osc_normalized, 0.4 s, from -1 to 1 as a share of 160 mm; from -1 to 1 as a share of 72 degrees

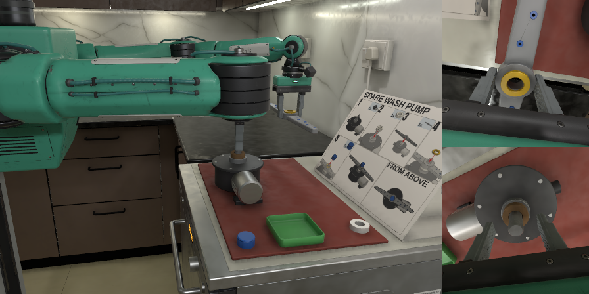R 573 -1 135, 0 0 -100, 26 97 0, 62. L 779 118 182, 0 0 -100, -100 4 0, 53. Base. Camera 298 -899 425, 23 92 -31, 97 -24 1

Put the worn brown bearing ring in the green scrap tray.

[0.000, 0.000, -0.146, 0.000, 0.000, 0.000, -0.12, 0.000, 0.000, 0.000, 0.000, 0.000, 0.000, 0.21, 0.000, 0.000, 0.000]
